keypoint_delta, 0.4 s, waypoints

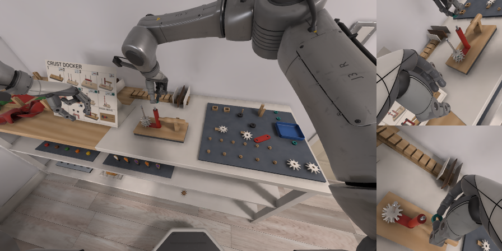R -134 341 476, -7 98 -19, 26 20 94, 4, tips 17 37 122, 19 65 123, 7 49 68, -11 46 60. L -403 328 376, 0 100 0, -63 0 -78, 30, tips 15 -28 135, 26 -74 136, 7 -74 135, -11 -44 71. Base. Head 0 46. Camera 532, 0 72 70, 100 0 0

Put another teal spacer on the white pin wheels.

R436502517497500500493499492t500506498i501495498m500499501r500499500 L500500500504500503499500495t500500500r500500500 B500500500 E500500
